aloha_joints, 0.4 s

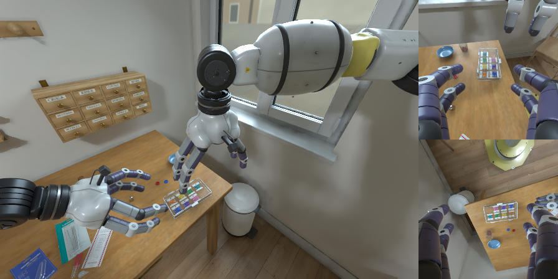R joints 116 27 -98 112 -70 85 154, 559 -89 224, 4 1 -100, -32 95 0, 202, tips 29 -117 235, 29 116 235, -29 116 235, -29 -117 235. L joints 118 63 -129 139 -113 20 -66, 550 141 126, 35 -71 -60, -90 -44 -1, 136, tips 29 81 235, 29 -80 235, -29 -80 235, -29 81 235. Torso joints 505. Camera 159 -14 646, 80 -13 -59, -17 -99 0
[2.057, 1.092, -2.257, 2.424, -1.975, 0.349, -1.148, 0.67, 0.029, 0.081, 0.235, 0.029, -0.080, 0.235, -0.029, -0.080, 0.235, -0.029, 0.081, 0.235, 2.022, 0.474, -1.706, 1.951, -1.215, 1.478, 2.686, 1.00, 0.029, -0.117, 0.235, 0.029, 0.116, 0.235, -0.029, 0.116, 0.235, -0.029, -0.117, 0.235, 0.505]

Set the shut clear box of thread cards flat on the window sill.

[2.104, 1.286, -2.233, 2.467, -1.622, 0.456, -1.542, 0.67, 0.029, 0.080, 0.235, 0.029, -0.080, 0.234, -0.029, -0.080, 0.235, -0.029, 0.080, 0.235, 1.923, 0.411, -1.769, 1.973, -1.360, 1.361, 2.693, 1.00, 0.029, -0.117, 0.235, 0.029, 0.116, 0.235, -0.029, 0.116, 0.235, -0.029, -0.116, 0.235, 0.505]
